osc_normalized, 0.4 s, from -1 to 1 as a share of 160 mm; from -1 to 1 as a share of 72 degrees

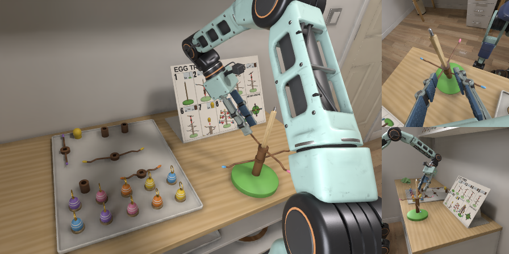R 464 -217 971, -53 -42 -73, -62 79 0, 45. Base. Camera -60 279 1424, 72 -41 -57, -45 -89 7

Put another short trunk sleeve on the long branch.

[0.314, 0.258, -0.059, -0.003, -0.001, 0.199, 0.35, 0.000, 0.000, 0.000]
